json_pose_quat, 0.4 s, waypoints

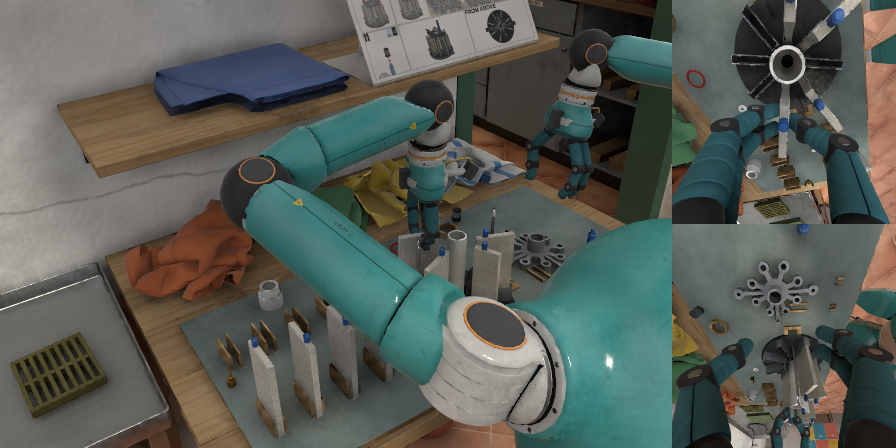R 428 -251 188, 0 26 -97, -100 0 0, 69, tips 0 -44 146, 12 42 147, -12 43 146. L 429 35 176, 3 0 -100, -92 39 -3, 4, tips 0 11 145, 12 -10 146, -12 -10 146. Base. Camera -257 574 753, 74 -41 -53, -51 -86 -6
{"right": {"position": [0.428, -0.251, 0.188], "rotation": [0.092, -0.700, 0.702, 0.093], "gripper": 0.069, "thumb": [0.000, -0.044, 0.146], "index": [0.012, 0.042, 0.147], "middle": [-0.012, 0.043, 0.146]}, "left": {"position": [0.429, 0.035, 0.176], "rotation": [0.011, -0.552, 0.834, -0.009], "gripper": 0.004, "thumb": [0.000, 0.011, 0.145], "index": [0.012, -0.010, 0.146], "middle": [-0.012, -0.010, 0.146]}, "base": [0.000, 0.000, 0.000]}

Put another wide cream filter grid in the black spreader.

{"right": {"rotation": [0.091, -0.700, 0.703, 0.092], "gripper": 0.070, "index": [0.012, 0.043, 0.147]}, "left": {"position": [0.429, 0.035, 0.163], "gripper": 0.000, "thumb": [0.000, -0.013, 0.133], "index": [0.012, 0.009, 0.137], "middle": [-0.012, 0.010, 0.136]}}
